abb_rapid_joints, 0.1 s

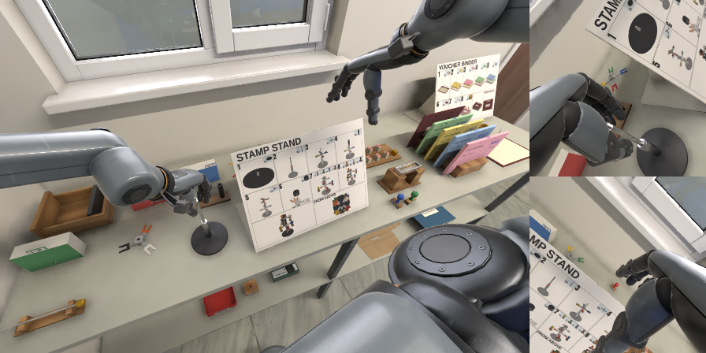R joints 47 147 -58 116 -39 44 162, 420 -435 378, 0 0 -100, 100 0 0, 96, tips 17 -13 122, 29 106 124, 6 107 125, -18 107 121. L joints 108 48 -108 103 -91 28 -148, 494 -61 177, 0 -1 -100, -65 76 -1, 26, tips 17 -26 124, 25 -69 124, 6 -68 125, -13 -41 67. Torso joints 615. Base. Camera 120 -40 622, 61 -35 -72, -49 -87 0
T_ROB_R: MoveAbsJ [46.9,146.8,-57.9,115.5,-39.3,43.7,161.6], vmax, fine, tool0;
T_ROB_R: g_MoveTo 96.0;
T_ROB_R: Set_thumb [16.8,-12.6,122.0];
T_ROB_R: Set_index [29.1,105.9,123.5];
T_ROB_R: Set_middle [5.6,106.9,124.6];
T_ROB_R: Set_ring [-18.0,106.8,121.1];
T_ROB_L: MoveAbsJ [107.5,48.3,-108.0,102.9,-91.0,28.0,-147.9], vmax, fine, tool0;
T_ROB_L: g_MoveTo 26.2;
T_ROB_L: Set_thumb [16.6,-25.8,123.8];
T_ROB_L: Set_index [25.5,-68.6,124.2];
T_ROB_L: Set_middle [5.6,-68.3,124.8];
T_ROB_L: Set_ring [-13.1,-40.5,66.9];
Set_torso [615.2];
Set_base [0.0,0.0,0.0];

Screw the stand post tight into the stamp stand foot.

T_ROB_R: MoveAbsJ [47.0,146.8,-57.9,115.5,-39.3,43.7,161.5], vmax, fine, tool0;
T_ROB_L: MoveAbsJ [108.3,48.0,-108.3,102.9,-91.6,28.8,-145.2], vmax, fine, tool0;
T_ROB_L: g_MoveTo 26.1;
T_ROB_L: Set_thumb [16.7,-25.4,124.1];
T_ROB_L: Set_index [25.5,-68.4,124.2];
T_ROB_L: Set_middle [5.6,-68.7,124.8];
T_ROB_L: Set_ring [-13.3,-40.5,66.5];
